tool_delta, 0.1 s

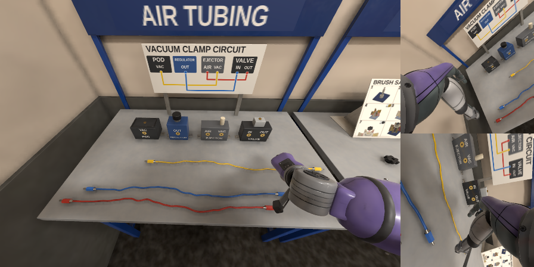R 311 441 238, 61 78 15, -24 1 97, 52, tips 15 0 125, 15 92 126, 6 43 74, -10 40 66. L -421 131 187, -12 99 1, -3 0 -100, 52, tips 15 -1 125, 15 -92 126, 6 -43 74, -10 -40 66. Base. Head 2 45. Camera 541, 0 71 70, 100 0 0

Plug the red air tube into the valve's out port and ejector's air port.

R512489496503498504490t500507494i500491489m500500500r500500500 L495501554500488500490t500493494i500509489m500500500r500500500
